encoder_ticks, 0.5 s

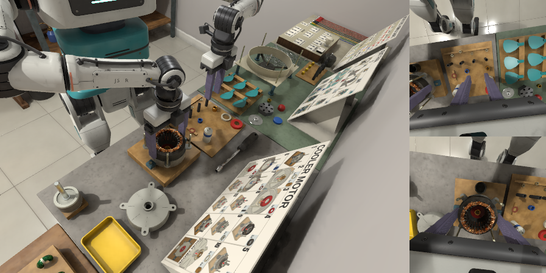R joints 89 12 -100 89 89 -80 67, 445 -6 74, 0 0 -100, -17 99 0, 110. L joints 74 58 -74 125 84 -96 77, 368 233 120, 0 0 -100, -20 98 0, 40. Torso joints 377. Base. Camera 815 -254 654, -43 48 -76, 62 77 13
3065,2189,908,3062,3064,1141,2812,110,2886,2710,1203,3469,3001,951,2920,40,377,0,0,2048

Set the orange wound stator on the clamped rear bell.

3065,2191,910,3065,3065,1140,2812,125,2886,2710,1203,3469,3002,951,2920,40,377,0,0,2048
